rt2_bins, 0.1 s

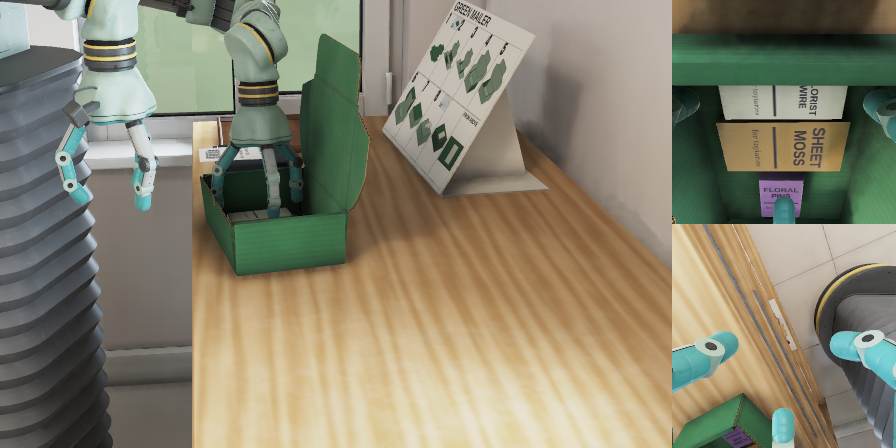R 444 -239 951, 0 0 -100, -87 50 0, 74, tips 0 -45 147, 39 23 146, -39 22 147. L 496 108 826, 6 -10 -99, 45 89 -6, 118, tips 0 69 147, 62 -36 147, -52 -29 146. Base. Camera 1042 -1345 1355, -27 90 -34, 96 28 0

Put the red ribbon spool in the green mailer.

0 128 128 128 128 128 128 122 128 128 128 128 128 128 128 128 128 128 128 130 132 130 128 42 128 128 128 128 128 128 128 128 128 128 128 128
